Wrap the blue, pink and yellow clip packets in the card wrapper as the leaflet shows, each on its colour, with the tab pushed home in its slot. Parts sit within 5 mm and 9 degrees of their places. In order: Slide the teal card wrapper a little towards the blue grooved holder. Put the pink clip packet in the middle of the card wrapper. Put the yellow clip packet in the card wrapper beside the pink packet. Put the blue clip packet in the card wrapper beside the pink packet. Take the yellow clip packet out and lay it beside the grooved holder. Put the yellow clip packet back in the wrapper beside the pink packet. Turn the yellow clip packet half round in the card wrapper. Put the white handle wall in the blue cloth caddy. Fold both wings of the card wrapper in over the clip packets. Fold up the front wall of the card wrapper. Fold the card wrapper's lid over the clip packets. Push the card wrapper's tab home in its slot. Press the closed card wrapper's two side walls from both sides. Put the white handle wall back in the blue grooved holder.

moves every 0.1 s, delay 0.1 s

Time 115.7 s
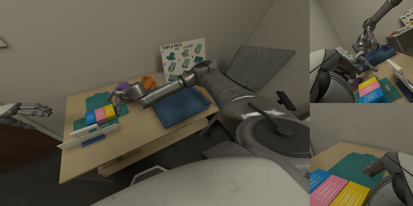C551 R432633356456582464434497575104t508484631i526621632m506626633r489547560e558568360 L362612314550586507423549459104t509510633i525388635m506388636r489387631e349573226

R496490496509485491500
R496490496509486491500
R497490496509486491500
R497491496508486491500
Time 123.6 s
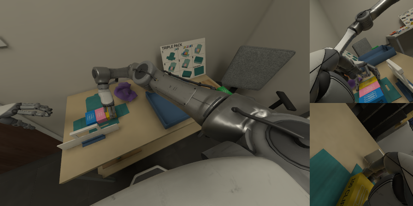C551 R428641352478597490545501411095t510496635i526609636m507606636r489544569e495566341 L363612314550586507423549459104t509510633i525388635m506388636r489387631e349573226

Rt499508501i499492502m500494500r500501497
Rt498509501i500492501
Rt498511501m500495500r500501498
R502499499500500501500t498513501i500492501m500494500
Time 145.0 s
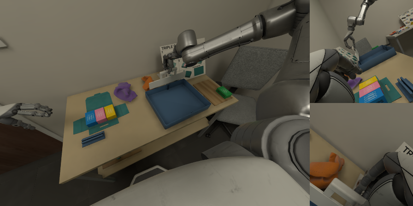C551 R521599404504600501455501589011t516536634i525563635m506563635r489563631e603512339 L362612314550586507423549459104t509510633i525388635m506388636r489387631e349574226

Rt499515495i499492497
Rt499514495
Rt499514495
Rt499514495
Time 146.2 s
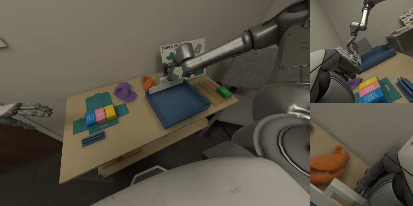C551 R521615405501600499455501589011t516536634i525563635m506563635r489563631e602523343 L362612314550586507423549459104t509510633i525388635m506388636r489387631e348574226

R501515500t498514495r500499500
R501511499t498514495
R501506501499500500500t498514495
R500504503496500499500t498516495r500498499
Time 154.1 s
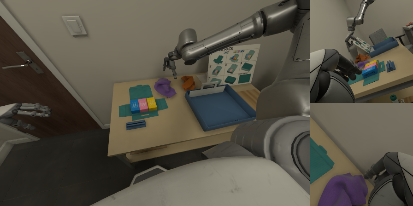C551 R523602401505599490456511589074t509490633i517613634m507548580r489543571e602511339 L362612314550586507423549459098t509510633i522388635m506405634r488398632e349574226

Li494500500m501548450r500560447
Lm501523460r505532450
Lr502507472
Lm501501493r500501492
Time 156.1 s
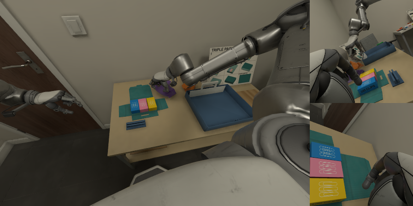C551 R503617371504599512406500535029t515519622i517580624m507548580r489543571e603523343 L401612336551586499417548471032t513483632i516417633m507453576r489457568e354581246

R487513475504483500500t500501501i501497499m500500499r500500499e491509509 L534499516500503500500t499506499i500492500m500500503r500500503
R487512475503483501500t500499500i500500499m500499500r501500500 L533498516501503500500
R487512475503482501500t500501500i500501500r500500501 L533499516501503500500i500493499
R487513474504482500500t500501499r500500501 L534499516500504500500
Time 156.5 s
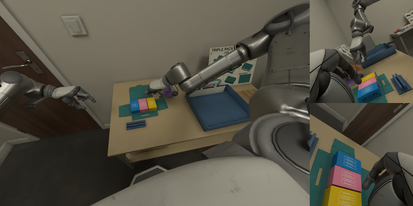C551 R498622362501599517401498514027t515520623i517580623m507547580r490543571e600528346 L413612342551586497416548475042t512489631i516409633m507453580r489457571e358584256

R486513475504482500500 L534500517500504500500e514503528
R487514477504483501500 L534503516501503500500e515503527
R489515480503485501500 L533508515501502500500e516507524
R491519484502488500500 L532513512
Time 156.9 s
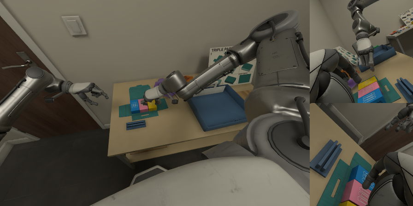C551 R492629352496597523401498489027t515521622i517580624m507547580r489543572e595533350 L428614349550586494415548479043t512489631i516408632m507453580r489457571e364586267

R493523490501492500500 L529519509
R495527496 L525521506501500500500
R497529499 L522521504
R500528502 L516517503
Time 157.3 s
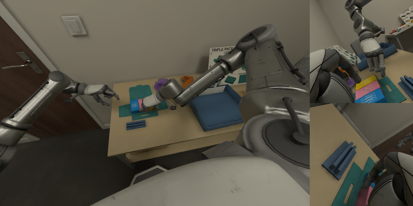C551 R490640350494597523402499482027t515521622i517580624m507547580r489543572e592544353 L439623352550586494415548480043t512489631i516408632m507453580r489457571e370592271

R501521502 L510511501
R500511500 L504505500
L501500499
R500499499 L500499498500500500500
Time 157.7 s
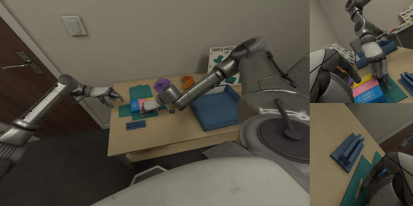C551 R490646351494597523402498482027t515521622i517580624m507547580r489543572e592550353 L441626353550586495415549480043t512489631i516408632m507453580r489457571e372594272

hold
L500499499
hold
R499499499
hold
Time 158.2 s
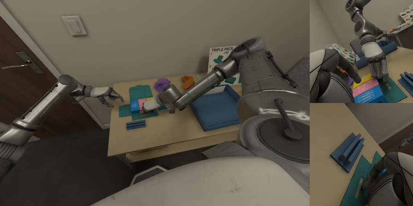C551 R490646351494597523402498482027t515521622i517580624m507547580r489543572e592550353 L441626353550586494415548480043t512489631i516408632m507453580r489457571e372594272

hold
hold
R499499504
R498499508
R498499507
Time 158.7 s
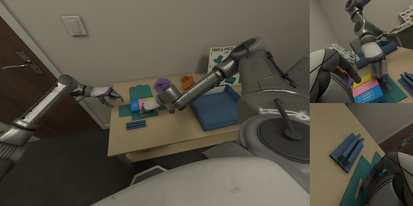C551 R489646352494597523402498482027t515521622i517580624m507547580r489543572e591549353 L441626353550586494415548480043t512489631i516408632m507453580r489457571e372594272

R499499505
R500499504
R500499503
hold
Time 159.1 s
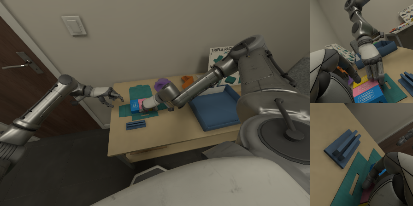C551 R489646355494597523402498482027t515521622i517580624m507547580r489543572e590548353 L441626353550586494415548480043t512489631i516408632m507453580r489457571e372594272

hold
hold
R499499501
R499499502
Rt500501501
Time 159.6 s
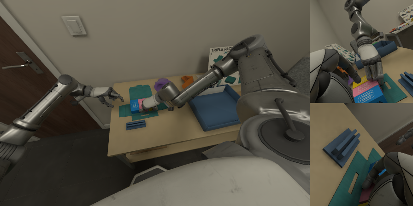C551 R488646355494597523402498482027t515521622i517580624m507547580r489543572e590548354 L441626353550586494415548480043t512489631i516408632m507453580r489457571e372594272

hold
hold
R502494494t499496501i499504501
R503487489t498490505i499509505
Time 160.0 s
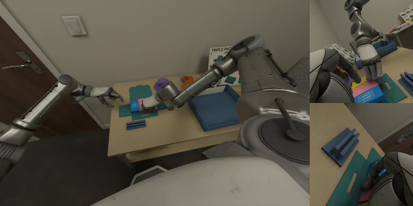C551 R489645355494597523402498482027t515521623i517581624m507547580r489543572e590548353 L441626353550586494415548480043t512489631i516408632m507453580r489457571e372594272

R505475491500500501500t497486507i500509507
R506467499498501502500t498489506i501505506
R512471511495503506500t499498503i500503504
R518483521491506510500
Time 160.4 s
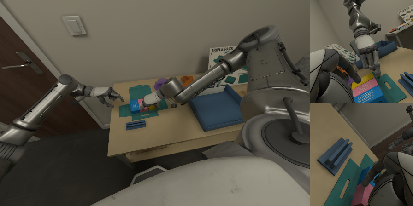C551 R492634355490597521401494484045t512508631i516591632m507547580r489543572e597539350 L441626353551586494415549480043t512489631i516408632m507453580r489457571e372594272

R523490527489507512500
R524492529489507513500
R524493529489508513500 L501503499500500502500
R524494529489508513500 L501507499500501503500
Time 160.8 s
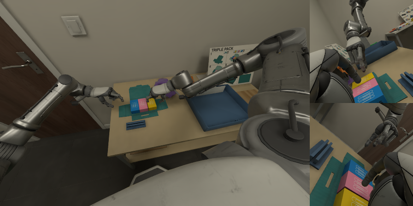C551 R500630366474596507403474497043t512510631i516592633m507547580r489543572e609542342 L441627353549587494414548480043t512489631i516408632m507453580r489457571e371594272

R524493528490508513500 L502512500499501504500
R523494528490508513500 L502515500499501505500
R522498527489508513500 L503516499500501506500e503498506
R519503523490507512500 L503516499500501506500
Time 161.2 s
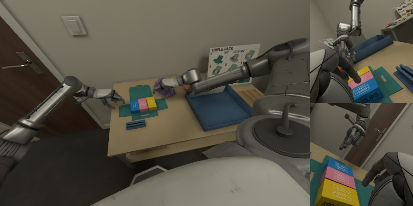C551 R509627378457590496410457513043t512510631i516592633m507547580r489543572e615546337 L442633353543590493411541481043t512489631i516408632m507453580r489457571e373594274

R512514516493504503500 L502516499499500506500
R505524509496501493500 L503515500499500505500
R500526503498499489500 L501511500500501504500
R498522500499499490500 L501508499500501503500
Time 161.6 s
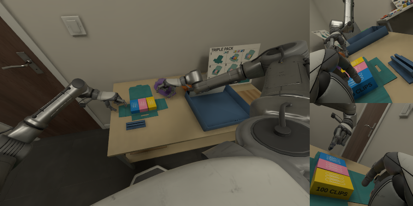C551 R513637383461592490409464519043t512510631i516592633m507547580r489543572e611548341 L443640354536593491408534482043t512489631i516408632m507453580r489457571e374594276

R499512499500499494500 L501504499500500502500
R500503499
hold
hold
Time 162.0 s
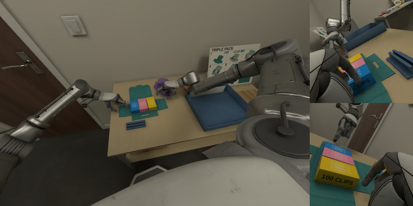C551 R513639383465593490407467518043t512510631i516592633m507547580r489543572e609548342 L443641354535593491407533481043t512489631i516408632m507453580r489457571e375594276

hold
hold
R499499498 L499499498
hold
R499499498
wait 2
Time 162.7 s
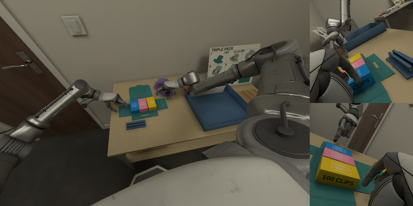C551 R513639383465593490407467518043t512510631i516592633m507547580r489543572e609548342 L443641353535593491407533481043t512489631i516408632m507453580r489457571e375594276

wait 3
R500505498 L499505498500500499500
R500510498500501502500 L499510497501500498500
R498507497501501505500 L502507498501499495500
R496501497501501507500 L504501500501499493500
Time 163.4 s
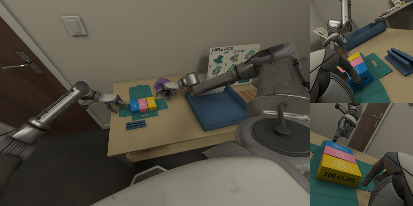C551 R512642382462592490409464518043t512510631i516592633m507547580r489543572e610552342 L443643353538592492409536481042t512489631i516408632m507453580r489457571e375597275

R495499496501501508500 L505499500501499492500t500501500
R495499497501501508500 L504499500501499492500
R496499498501501505500 L503499500
Lt500501500
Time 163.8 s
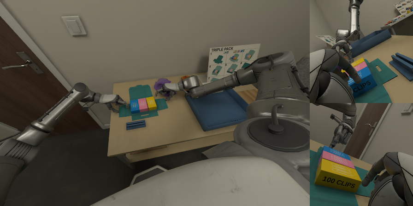C551 R510641382453588492413455519044t512510631i516592633m507547580r489543572e612557340 L445642354547588493413545480043t512490631i516408632m507453580r489457571e377600274

Lt500501500
hold
L501500499
R499497499500500503500 L500497499501499497500
R500494499501501504500 L500494499501499496500
R499490498501501503500 L501490499t500499500
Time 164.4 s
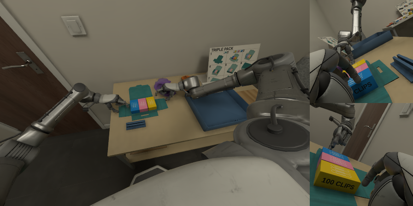C551 R511640382451587493414453519044t512509631i516592633m507547580r489543572e613558339 L445641354549587494414547480045t512492631i516408632m507453580r489457571e377600273

R497487497t500502500 L502487499500500498500
R495485497 L504486499t501497499
R493485497 L506487500e500493506
R491487497t500504500 L509487501t501496499
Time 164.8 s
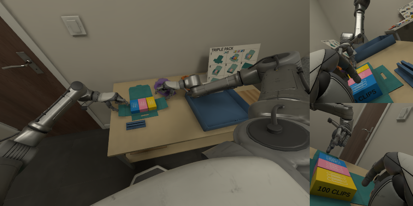C551 R509634382450586493414452519046t512508632i516592633m507547580r489543572e614555338 L447636354550586494415548479046t512493631i516408632m507453580r489457571e376598274

R490489496t501505499 L510489501t501495499
R492494497 L507494500
Rt501504499 L503498499t501496500
hold
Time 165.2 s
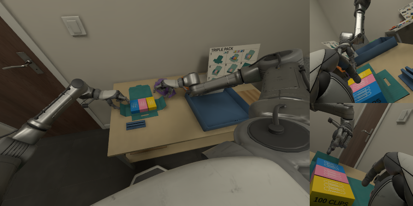C551 R507632381450586493414452519042t512511631i516592633m507547580r489543572e614554339 L449633355550586494415548480042t512489630i516408632m507453580r489457571e376597275

R498499498
Lt500499500
R503500500 L497501498
R512500502t500500499 L488501496t500501500
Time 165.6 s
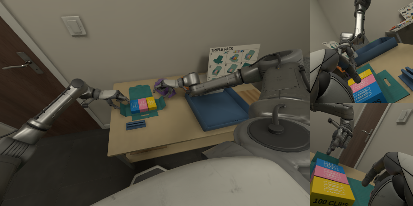C551 R508632381450586493414452519041t513512631i516592633m507547580r489543572e614554338 L448634355550586494415548480041t513487631i516408632m507453580r489457571e376597275

R516506502t500499500 L483507494
R512520501 L487519495t500502500
R500523498t499498501 L499523498
R485512496 L515512503
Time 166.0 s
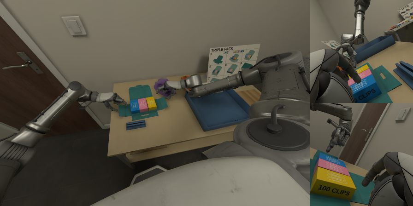C551 R512638382450586493415452519042t512511631i516592633m507547580r489543572e614557338 L444640354551586494415549480043t512489631i516408632m507453580r489457571e376600273

R476496494t500499500 L525496505
R475483493500501500500 L525483504
R476477494500505500500 L523477503e503491513
R476475495500511500500 L523476503
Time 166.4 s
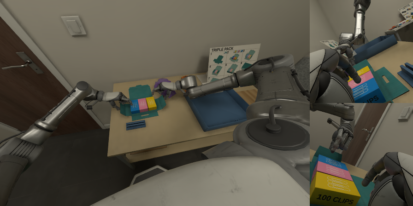C551 R502634380449586494415452522044t512509631i516592633m507547580r489543572e613559339 L454635356550586494415548480043t512490631i516408632m507453580r489457571e379599277

R475479495501515500500t500501500 L524479504
R475484495501516500500 L525484504
R479490496501516500500 L524491505
R481498498501515501500t500501500 L521499504
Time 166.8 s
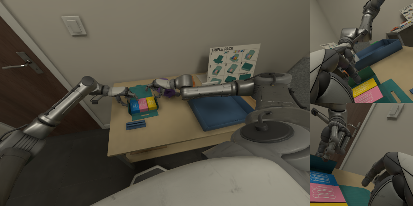C551 R492627379450587505421452539044t512510631i516592633m507547580r489543572e616579331 L465629358550586494415548480043t512490631i516408632m507453580r489457571e382597282

R484505499501513501500 L517505503
R488510498500509501500 L511509502
R493510498500505501500 L506509500
R496506499501503500500 L503506499
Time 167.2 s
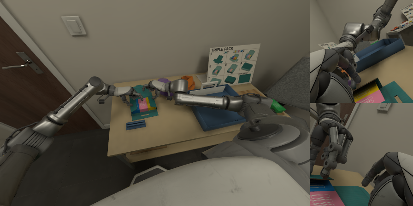C551 R487630380450586511428452549043t512511631i516592633m507547580r489543572e612597325 L470632360550586494415548480043t512490631i516408632m507453580r489457571e385599284

L501502499t500500501
hold
hold
hold
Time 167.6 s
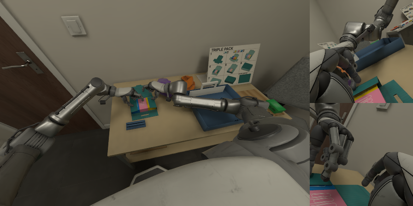C551 R487630380451586512428452550043t512511631i516592633m507547580r489543572e611599324 L471632360550586494415548480042t512489632i516408632m507453580r489457571e386599284

Lt500501500
Lt500502500i500499501
L502499499501500503500t499506503i500496504
L505498500501499507500t498510503i500493503
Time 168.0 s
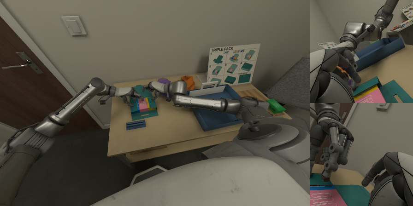C551 R487630380451586512428452550043t512511631i516592633m507547580r489543572e611599324 L471632360549587495414547480044t512490632i516406634m507453580r489457571e386599285

Rt500499499 L508499500501498511500t498514502i500491502e497483510
L509501500501497513500t497520498i500490500
L510503501502497515500t497521497i500492500
L511505501502497516500t497521494i500492498
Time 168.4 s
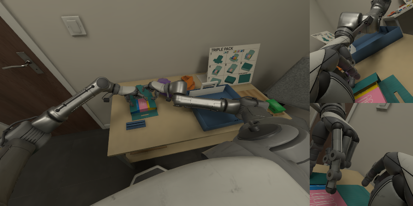C551 R487630380451586512428452550043t512511630i516592633m507547580r489543572e611599324 L474632361532595497408530477068t509507634i516393636m507453580r489457571e384591289

Rt500499501 L512507501502497516500t498513495
L512506501502497515500
L510506500502497514500t500500499
L507505500502497513500t500497502
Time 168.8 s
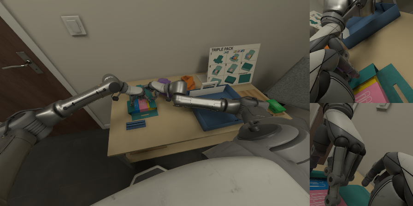C551 R487630380451586512428452550043t512511631i516592633m507547580r489543572e611599324 L477635361510600500404509473081t508520628i516393636m507453580r489457571e388585296

L504504500501498510500t500495503
L501503500501499507500t501494503
L500501499501499504500t501494502i500495498
Lt501494502i500494498
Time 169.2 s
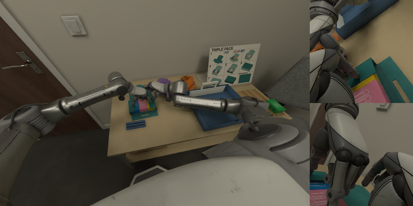C551 R487630380451586512428452550043t512510631i516592633m507547580r489543572e611599324 L478637362498600501404499471075t508514632i517392636m507453580r489457571e391582298

Lt501495502i500493498
L500501499
Lt500497501i499494498
hold
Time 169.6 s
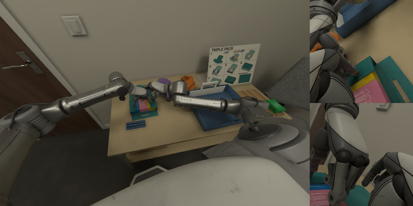C551 R487630380451586513428452550043t512510631i516592633m507547580r489543572e611599324 L478637362498600501404498471074t509510633i517386634m507453580r489457571e391582298

hold
Li500501500
R502498500
R510493504 Li500502501
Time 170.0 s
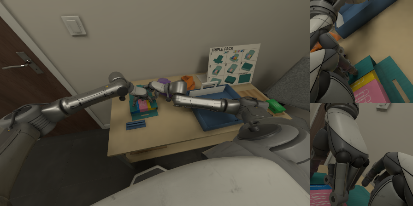C551 R487630380451586513428452550043t512510631i516592633m507547580r489543572e611599324 L478637362498600501404499471074t509509633i516385633m507453580r489457571e391582298

R521489507500499500500 Li500502501
R534488504501499501500 Li500503501
R543490496502500501500 L499501498t500500499
R543494481502501502500 L499502498t500501500i500502501
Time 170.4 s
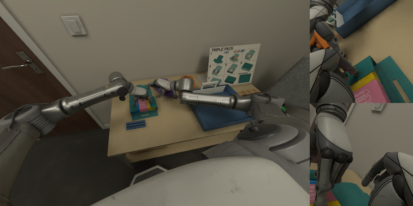C551 R503626381450585514429450549043t512510631i516592633m507547580r489543572e622588320 L478637361498600501404499470074t509510633i516386634m507453580r489457571e391583298

R534499467503502502500 L499503499498500500500
R518505455503503502500 L499503501493500498500i500503501
R504508449503505501500 L498504503487500497500t500499500
R493509448503506501500 L497506503484500497500
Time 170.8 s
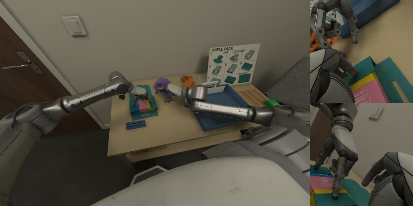C551 R509627365449584520432446550043t512510631i516592633m507547580r489543572e630597300 L478637362501600492404498471075t509511633i516387634m507453580r489457571e393582301

R485510451503507502500 L497507503483500497500t500498500i500503501
R473512461502508501500 L498507503483500497500t500497501i500504501
R462513472501509500500 L498508503483500496500t501496501
R456514484500508500500 L497508504483500496500t501495501i500505501
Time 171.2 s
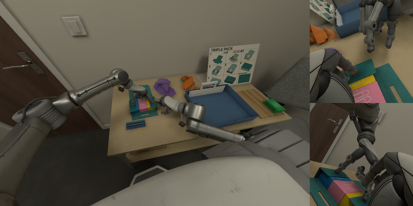C551 R499632350450582528439444556043t512510631i516592633m507547580r489543572e617622282 L478637363507595468404497471077t508512632i517387634m507453580r489457571e401581306

R458513492500507500500 L497508503485501497500
R467512497500504500500 L498508501491501498500t501493502
R478510499 Lt501493502i499507502
R489506500 Lt501494501i498509502
